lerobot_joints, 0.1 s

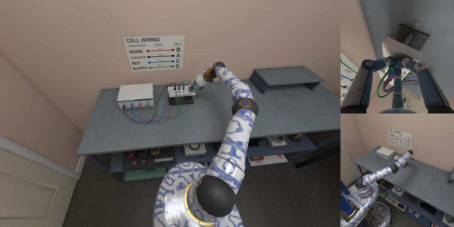R joints 43 76 73 50 139 -63 13, 743 -97 128, 37 44 -82, -92 32 -24, 6, tips 0 -15 146, 2 1 139, -13 9 146. Torso joints 587. Base. Camera 17 143 727, 64 -7 -77, -11 -99 0
{"j1.pos": 42.7, "j2.pos": 75.6, "j3.pos": 72.8, "j4.pos": 50.0, "j5.pos": 139.0, "j6.pos": -63.3, "j7.pos": 12.6, "grip.pos": 4, "thumb_x.pos": 0.0, "thumb_y.pos": -15.4, "thumb_z.pos": 145.9, "index_x.pos": 1.9, "index_y.pos": 1.2, "index_z.pos": 139.0, "middle_x.pos": -12.5, "middle_y.pos": 8.9, "middle_z.pos": 146.3, "t1.pos": 587.1, "forward.pos": 0.0, "left.pos": 0.0, "turn_left.pos": 0.0}

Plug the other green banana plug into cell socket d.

{"j1.pos": 44.2, "j2.pos": 75.1, "j3.pos": 73.0, "j4.pos": 51.7, "j5.pos": 139.2, "j6.pos": -63.1, "j7.pos": 12.6, "grip.pos": 15, "thumb_x.pos": 0.0, "thumb_y.pos": -25.4, "thumb_z.pos": 145.9, "index_x.pos": 13.9, "index_y.pos": 8.2, "index_z.pos": 143.0, "middle_x.pos": -21.5, "middle_y.pos": 12.9, "middle_z.pos": 146.3, "t1.pos": 587.3, "forward.pos": -0.1, "left.pos": 0.0, "turn_left.pos": 0.0}
